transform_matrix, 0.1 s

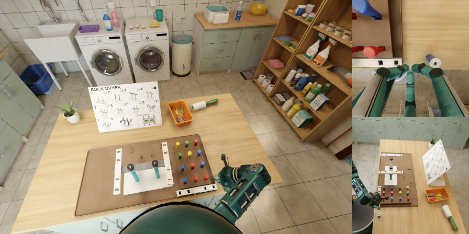R 395 -206 924, 8 2 -100, -26 -96 -5, 8, tips 0 -12 152, 11 6 152, -11 6 152. Base. Head 5 49. Camera 107 7 1735, 66 5 -75, 8 -100 0
matrix: 0.962 -0.260 0.084 0.395 -0.263 -0.965 0.024 -0.206 0.075 -0.046 -0.996 0.924; gripper: 0.008; thumb: 0.000 -0.012 0.152; index: 0.011 0.006 0.152; middle: -0.011 0.006 0.152
base: 0.000 0.000 0.000
head: 0.080 0.853

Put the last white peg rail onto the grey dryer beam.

matrix: 0.962 -0.261 0.084 0.394 -0.264 -0.964 0.025 -0.206 0.074 -0.046 -0.996 0.920
